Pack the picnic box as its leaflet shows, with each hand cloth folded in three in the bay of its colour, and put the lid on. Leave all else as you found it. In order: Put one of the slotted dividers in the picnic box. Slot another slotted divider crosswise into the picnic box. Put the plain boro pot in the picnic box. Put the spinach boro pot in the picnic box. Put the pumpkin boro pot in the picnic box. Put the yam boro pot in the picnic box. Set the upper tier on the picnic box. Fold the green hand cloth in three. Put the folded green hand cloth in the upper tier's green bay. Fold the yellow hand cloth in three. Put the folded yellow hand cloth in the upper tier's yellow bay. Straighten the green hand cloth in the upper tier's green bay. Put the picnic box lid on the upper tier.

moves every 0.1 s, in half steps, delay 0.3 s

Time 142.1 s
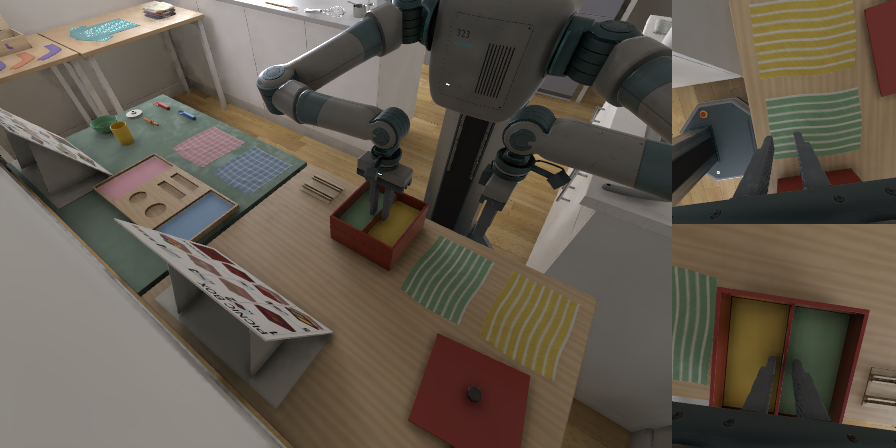C548 R525660404499600500421500562025e462596460 L582647377500600499438499422032e654578333

R475434517 L499520511
R462440522 L498528514500500500503
R451448531 L497538515
R444454539 L494544515500500500496
R439464548 L495548516
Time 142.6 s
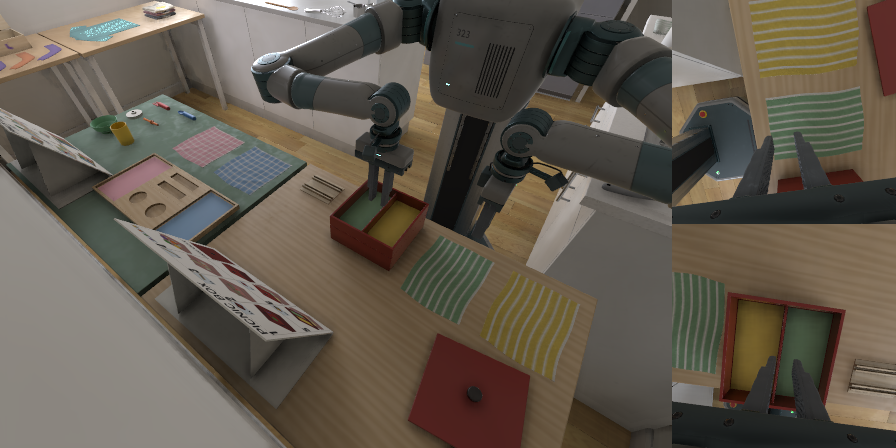C548 R523647406499600499421500562025e460589461 L582650378500600499438499422032e654579333

R432476553 L498550517500500500495
R425484556 L498552517
R420488557 L498552517
R420490557 L498548514
R421492554 L499542508e494524505
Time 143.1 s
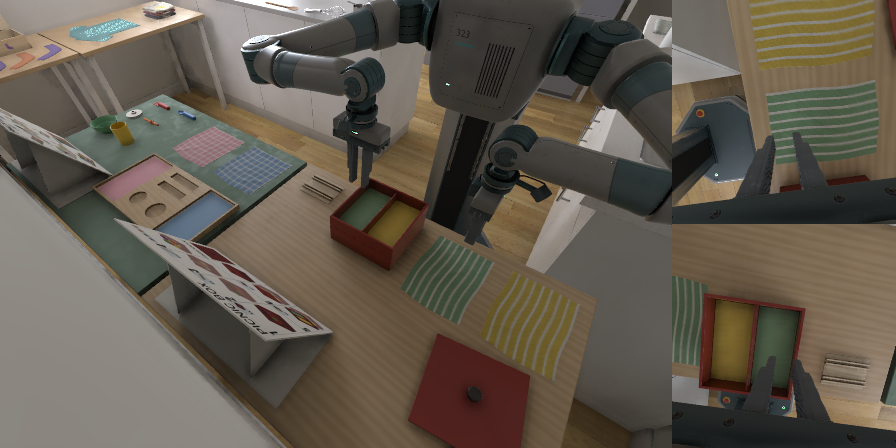C548 R509639415499600499421500562025e452583474 L581660381500600500438500422028e651586333

R422492556501502502500 L500538503
R422490556 L501536502
R422488559 L501532502
R420486557 L502528503
R430486550 L501522502
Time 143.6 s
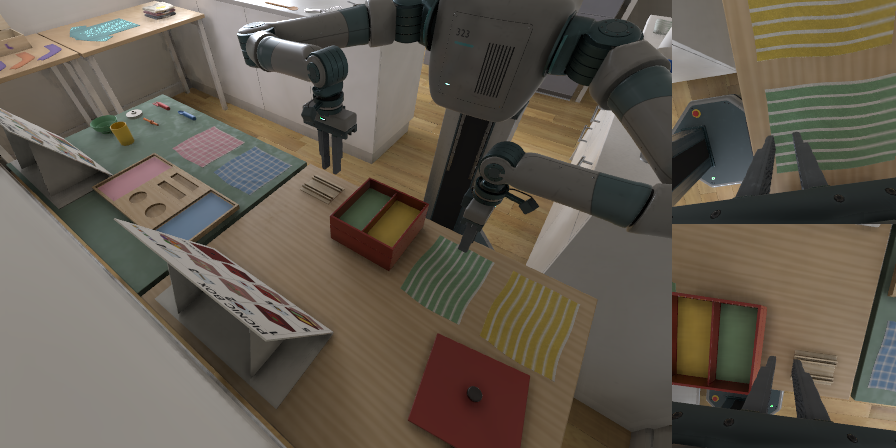C548 R491637427500600500422500562025e446581496 L581671383500600500438500422028e650593334

R444490542e498486562 L503518500
R461492531 L503514498
R475494520 L503508498
R489496511
L503500500
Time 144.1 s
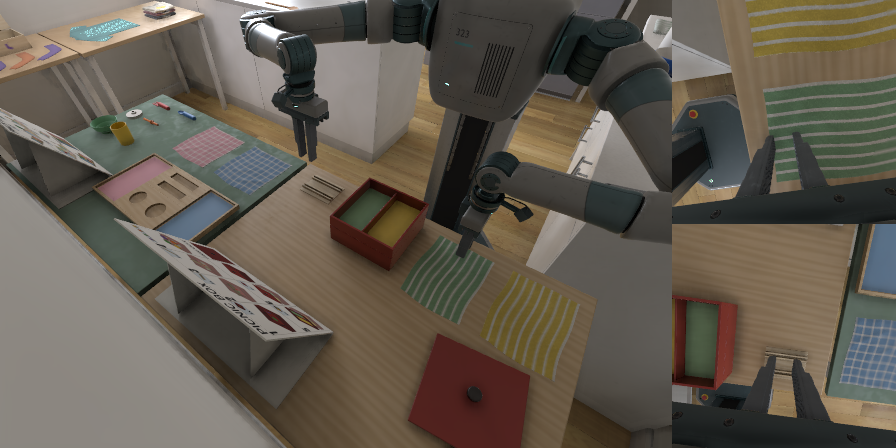C548 R476635438499600500422500562025e445579515 L581677383500600500438500422028e650597335

hold
hold
hold
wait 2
R503498498
hold
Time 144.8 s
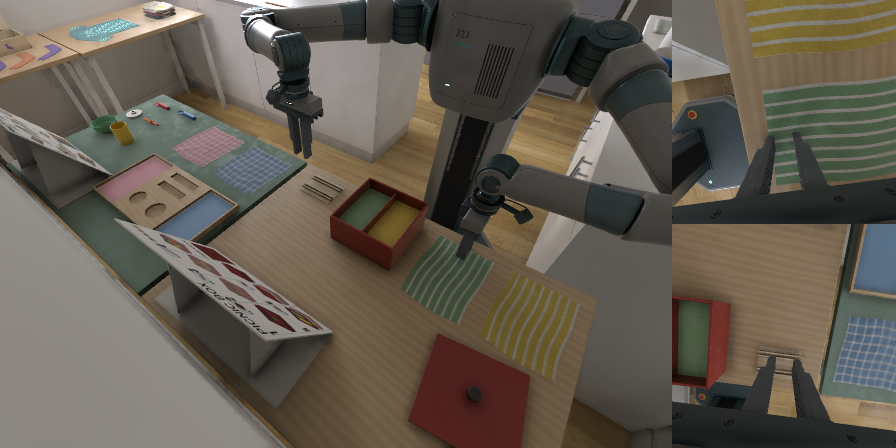C548 R473635440499600500422499562025e445578519 L581677383500600500438500422028e651598335

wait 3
L501500502
L501500504
L502502506
L504504505
L504504505
hold
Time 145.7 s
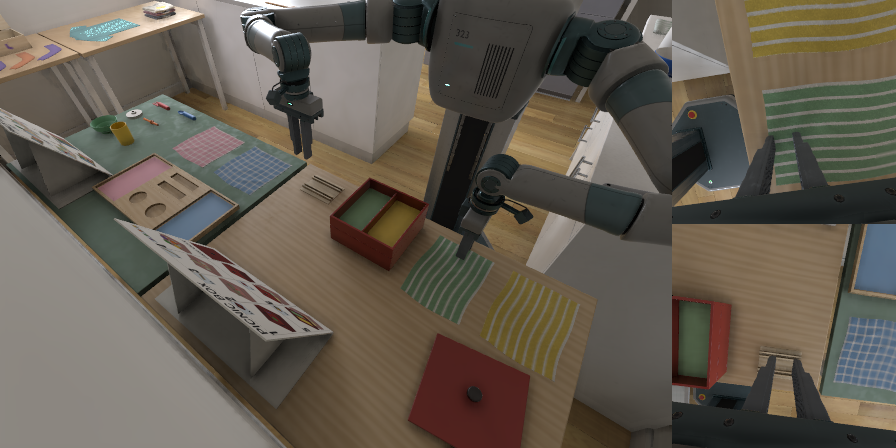C548 R473635440499600500422499562025e445578519 L581678383500600500438500422028e650598335

L502502503
hold
hold
hold
hold
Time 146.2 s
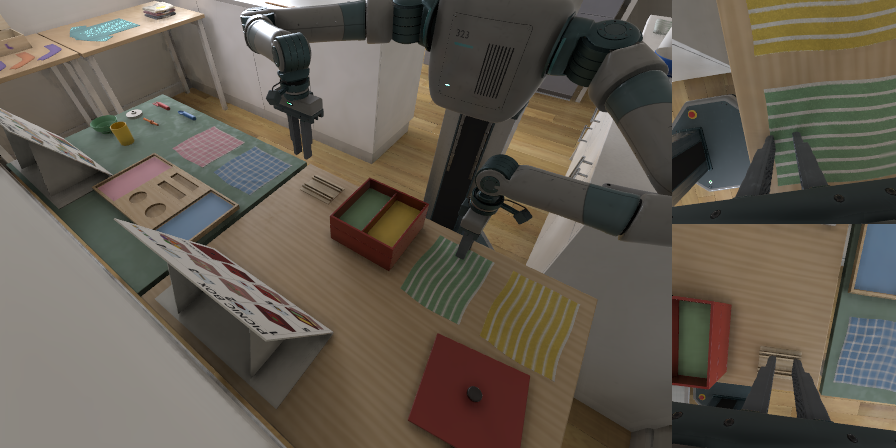C548 R473635440499600500422499562025e445578519 L581678384500600500438500422028e650599336

L501500502
L501502502
L501504502
L503506500
hold
L503504500
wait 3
L501504502498500501497
hold
hold
L503504500500500500497
L503504500500500500490
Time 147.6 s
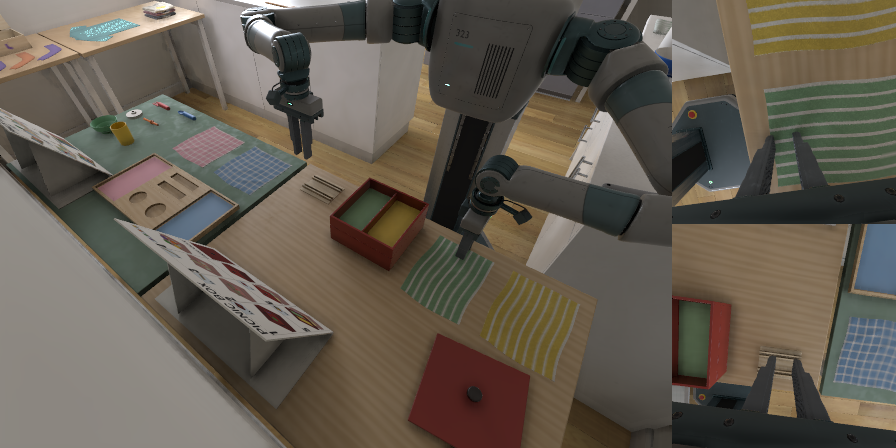C548 R473635440499600500422499562025e445578519 L581679384500600500438500422028e650599336

hold
L502502499500500500509
hold
hold
hold
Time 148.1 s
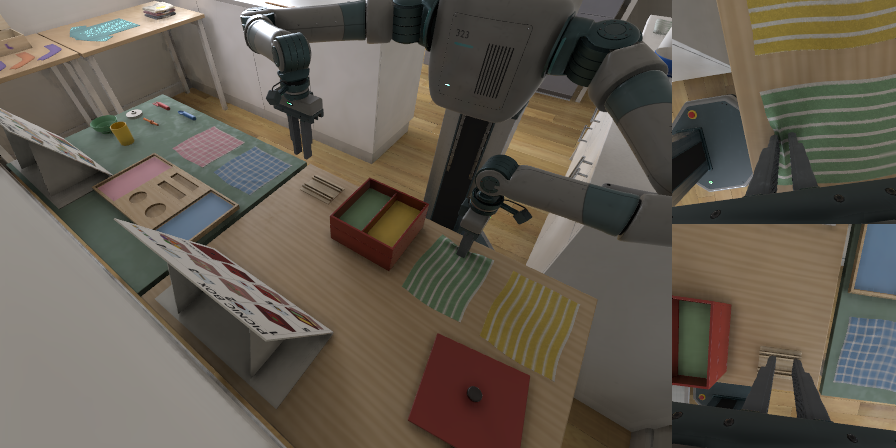C548 R473635440499600500422499562025e445578519 L582679384500600499438499422015e650599336

L501504502498500501497
hold
hold
hold
L503504500500500500497
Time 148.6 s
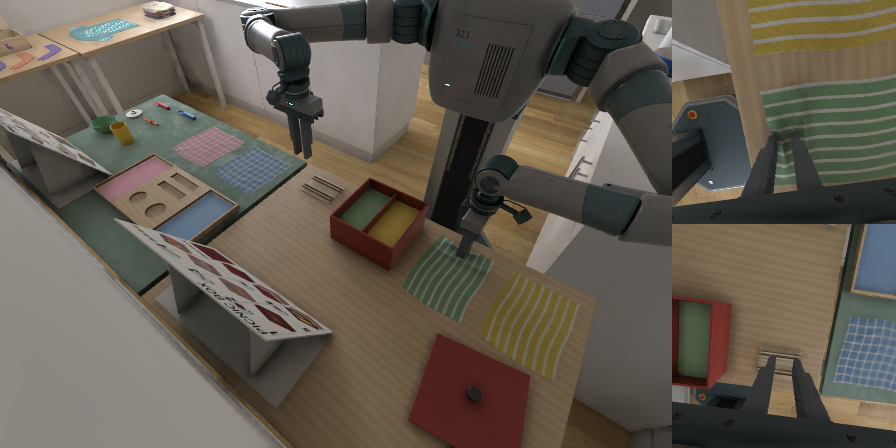C548 R473635440499600500422499562025e445578519 L581679384500600499438499422021e650599336

hold
L502504499500500500497
hold
L502504499500500500497
hold
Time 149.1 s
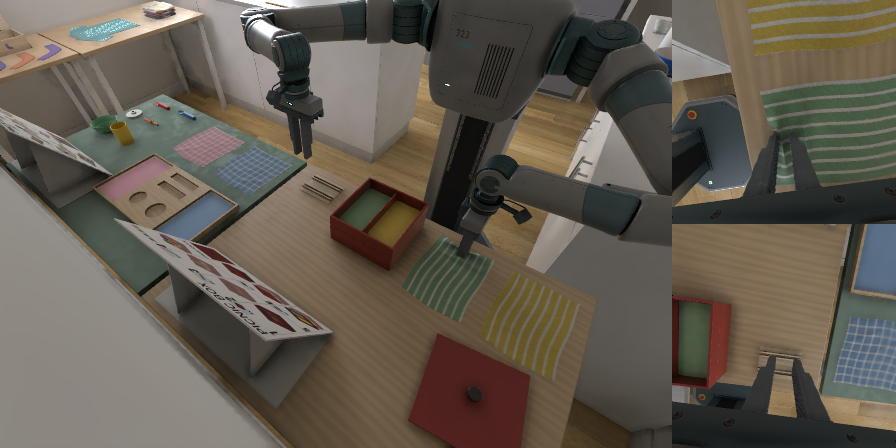C548 R473635440499600500422499562025e445578519 L582679384500600499438499422015e650599336

L503504500498498501497
hold
L503504500500500500497
hold
L502504499500500500504
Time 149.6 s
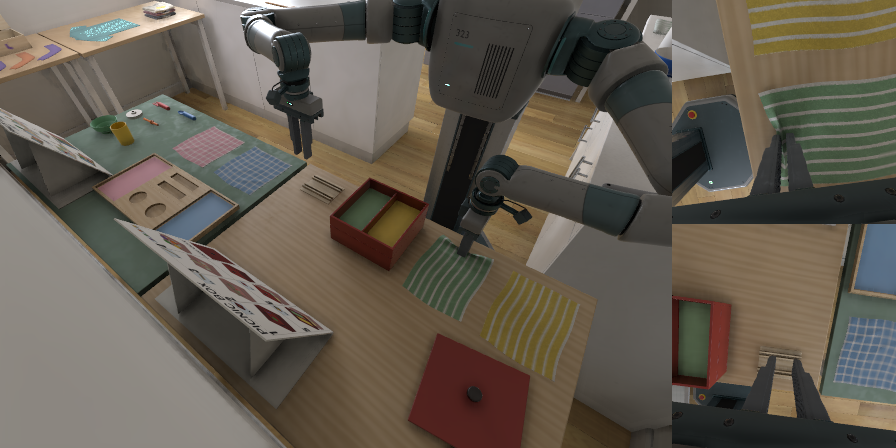C548 R473635440499600500422499562025e445578519 L582679384500600499438499422009e650599336

hold
L503504500500500500497
hold
hold
hold
hold
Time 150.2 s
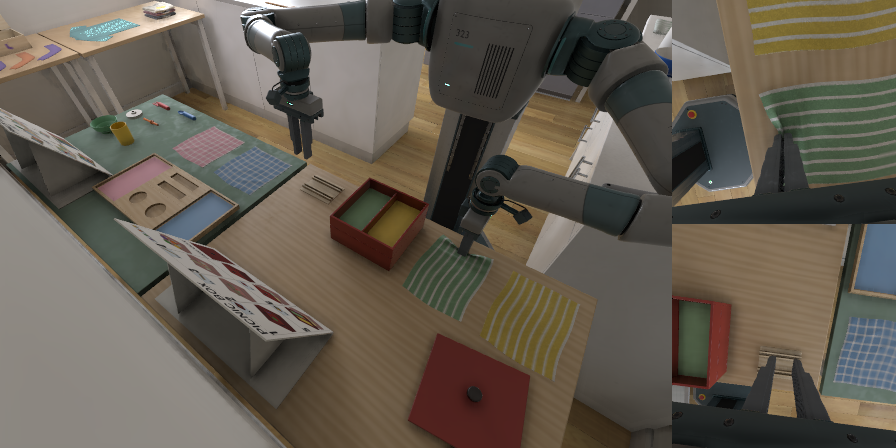C548 R473635440499600500422499562025e445578519 L582679384500600500438499422003e651599336

hold
L503504500498500501504
hold
hold
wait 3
L500498500503500498500
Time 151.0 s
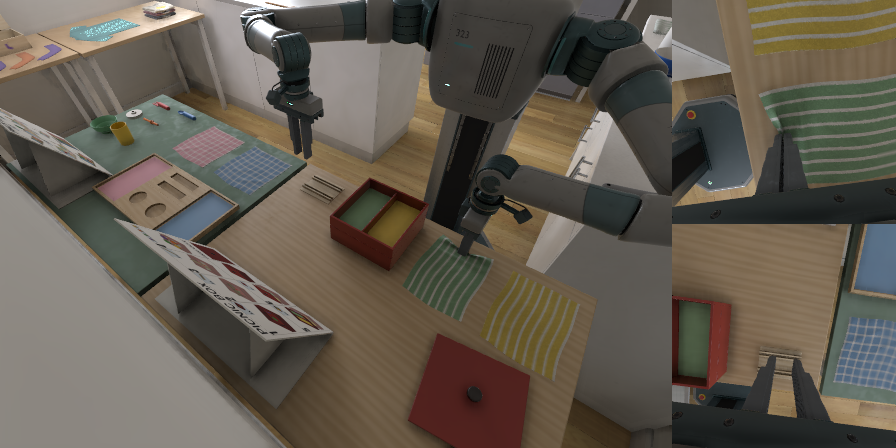C548 R473635440499600500422499562025e445578519 L582679384499600499438499422002e651599336

L500494500506500495500
L498486497511500491500
L498478497514500489500
L495474494517500486500
L494474492518500484500
L494478492519500485500
L494480492519500485500
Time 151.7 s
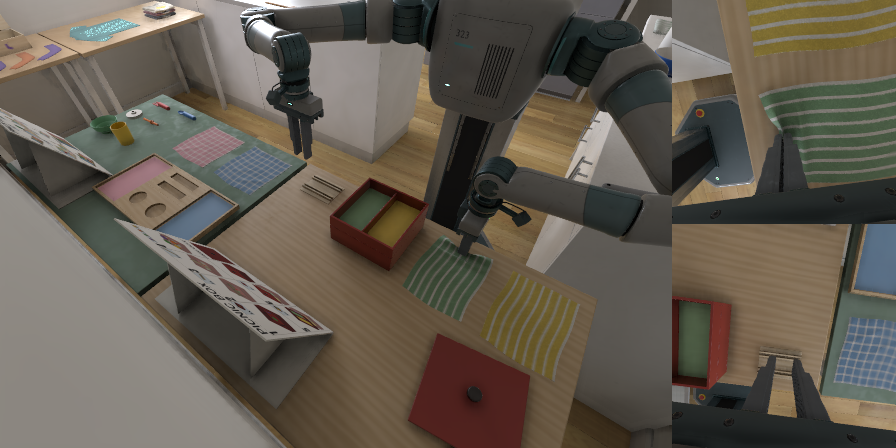C548 R473635440499600500422499562025e445578519 L581677383504600505438506422002e650598335

L494482492519500485500
L493484491519500485500
L493486491520500484500
L493490488520500484500
L491492489519500485500
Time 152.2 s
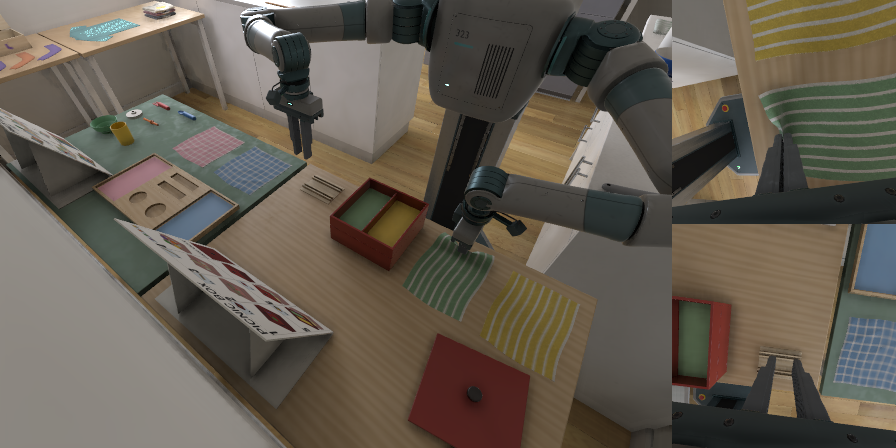C548 R473635440499600500422499562025e445578519 L579672381515597519439524424002e646595334

L493494491519500485500
L493494491519500485500
L494494489519500485500
L493494491516500488500
L494494492513500490500
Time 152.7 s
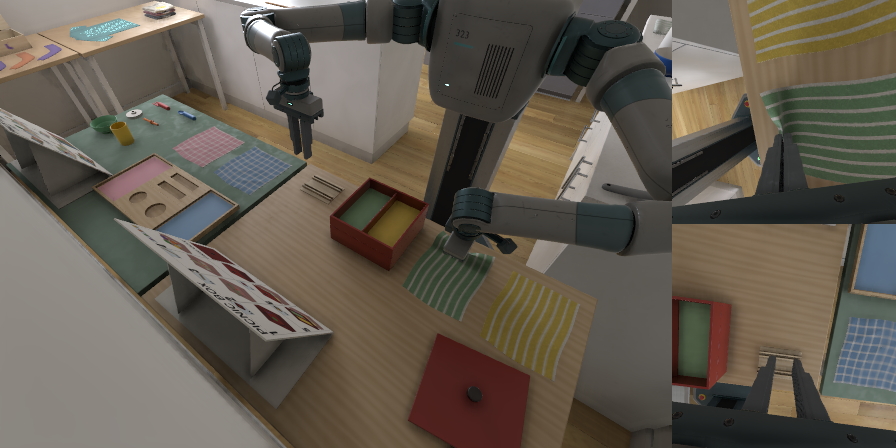C548 R473635440499600500422499562025e445578519 L577670379527590533444543429002e640595335

L498494494507500492500
L500496497503500495500
L502496499
L500498500502500499500
hold
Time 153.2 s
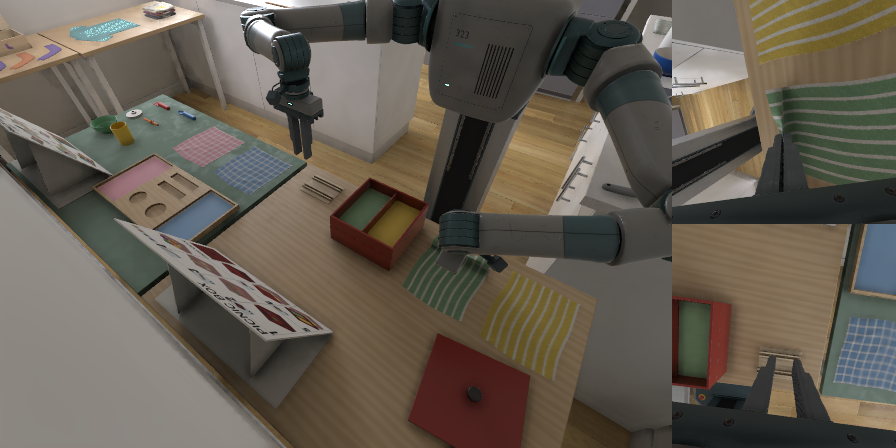C548 R473635440499600500422499562025e445578519 L576669377535583544448556435002e635597336

hold
hold
hold
hold
hold
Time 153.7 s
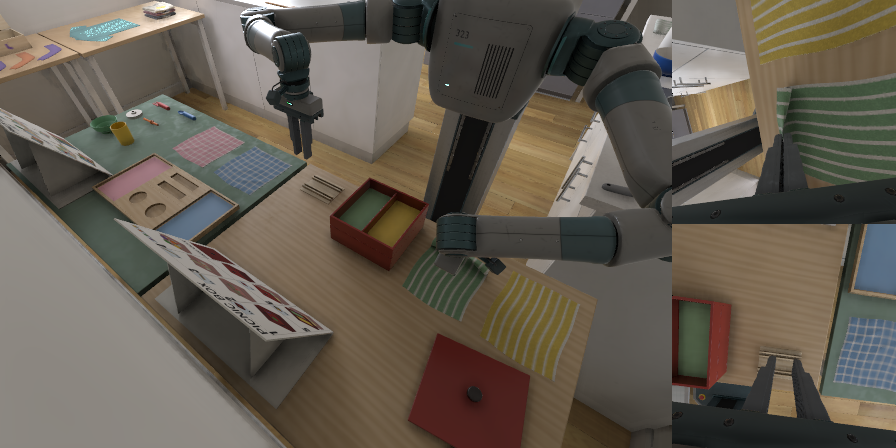C548 R473635440499600500422499562025e445578519 L575669376536582545449557436002e634597336

L503498500
hold
L502500499503500498500
L498500497506500495500
L493500491511500491500
L489500486516500488500
L489502483517500486500
L491504482519500485500e451514513
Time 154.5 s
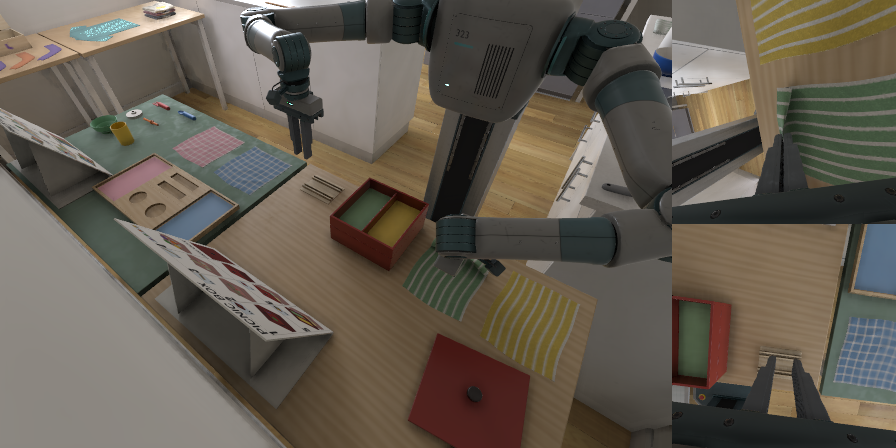C548 R473635440499600500422499562025e445578519 L575669376537581546450559437002e633597336

L491508482519500485500e444506513
L491512482520500484500e435500515
L488514481519500485500e430500517
L486516483519500485500e428504521
L488514484516500488500
